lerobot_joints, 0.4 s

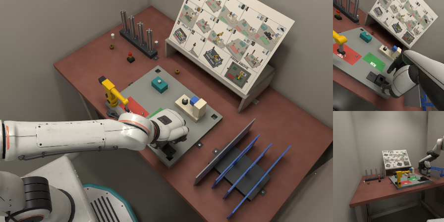R joints 11 -14 131 20 36 -56, 515 -11 93, 1 -1 -100, 97 25 0, 28, tips 21 32 177, 21 101 178, 9 61 105, -14 57 94, -31 55 84. Torso joints 425. Base. Camera 295 -378 956, 28 45 -85, 85 -52 0
{"j1.pos": 10.9, "j2.pos": -13.9, "j3.pos": 131.2, "j4.pos": 19.9, "j5.pos": 36.3, "j6.pos": -55.9, "grip.pos": 20, "thumb_x.pos": 21.1, "thumb_y.pos": 32.4, "thumb_z.pos": 176.6, "index_x.pos": 21.3, "index_y.pos": 101.1, "index_z.pos": 178.1, "middle_x.pos": 8.9, "middle_y.pos": 61.4, "middle_z.pos": 105.2, "ring_x.pos": -13.9, "ring_y.pos": 57.0, "ring_z.pos": 93.8, "little_x.pos": -30.6, "little_y.pos": 55.2, "little_z.pos": 84.4, "t1.pos": 424.7, "forward.pos": 0.0, "left.pos": 0.0, "turn_left.pos": 0.0}

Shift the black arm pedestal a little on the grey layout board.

{"j1.pos": 9.1, "j2.pos": -12.3, "j3.pos": 135.6, "j4.pos": 25.4, "j5.pos": 28.5, "j6.pos": -55.8, "grip.pos": 20, "thumb_x.pos": 21.2, "thumb_y.pos": 32.6, "thumb_z.pos": 176.6, "index_x.pos": 20.9, "index_y.pos": 100.0, "index_z.pos": 178.0, "middle_x.pos": 8.8, "middle_y.pos": 61.6, "middle_z.pos": 105.6, "ring_x.pos": -14.0, "ring_y.pos": 57.0, "ring_z.pos": 93.6, "little_x.pos": -30.4, "little_y.pos": 55.8, "little_z.pos": 84.1, "t1.pos": 424.7, "forward.pos": 0.1, "left.pos": 0.2, "turn_left.pos": 0.0}
